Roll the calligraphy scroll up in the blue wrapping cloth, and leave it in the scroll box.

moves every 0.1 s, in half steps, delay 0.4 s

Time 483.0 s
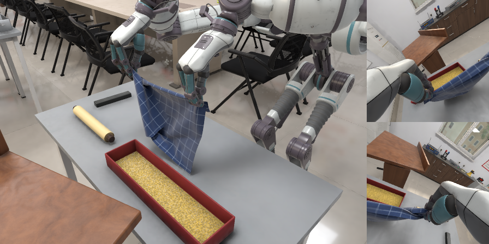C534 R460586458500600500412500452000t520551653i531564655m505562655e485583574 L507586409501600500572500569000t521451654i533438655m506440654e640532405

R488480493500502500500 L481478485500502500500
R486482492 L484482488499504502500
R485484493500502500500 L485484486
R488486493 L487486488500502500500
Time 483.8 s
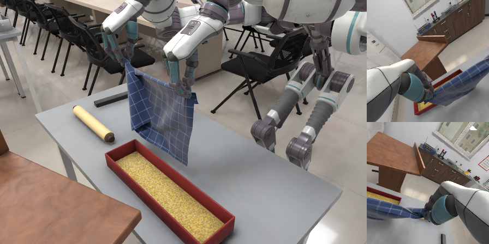C534 R456577456500600500411500455000t520551653i531564655m505562655e485578569 L500577403500600499576500565000t521451654i533438655m506440654e636529407

hold
hold
hold
hold
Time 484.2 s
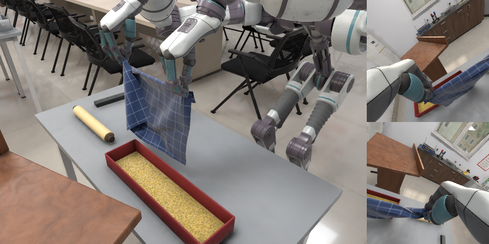C534 R455576455499600500410499456000t520551653i531564655m505562655e485577568 L499576403500600499576500565000t521451654i533438655m506440654e634529407

hold
hold
hold
hold
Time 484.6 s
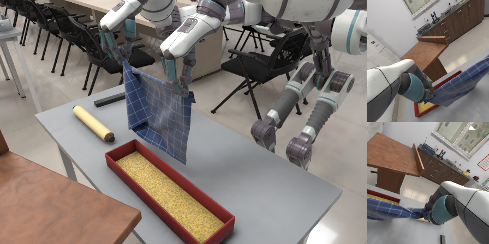C534 R455576455499600500410499456000t520551653i531564655m505562655e485577568 L499576403500600499576500565000t521451654i533438655m506440654e634529407

hold
hold
hold
hold
